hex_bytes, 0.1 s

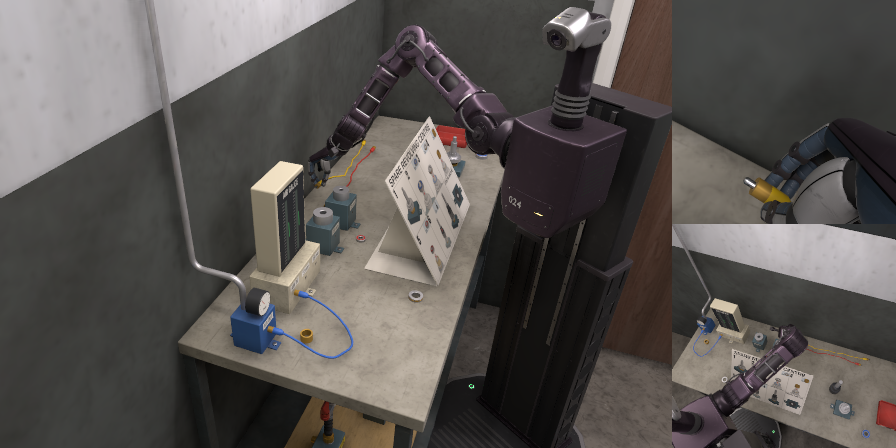R -42 775 1420, 1 100 -9, -83 6 55, 8, tips 12 29 104, 20 49 106, 4 51 105, -8 35 47, -18 35 43. Base. Camera 878, 0 54 84, 100 -1 0

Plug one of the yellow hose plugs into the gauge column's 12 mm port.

7EE7AE77F8238138C8FFF800800800800800800800800800800800800800800800800800800
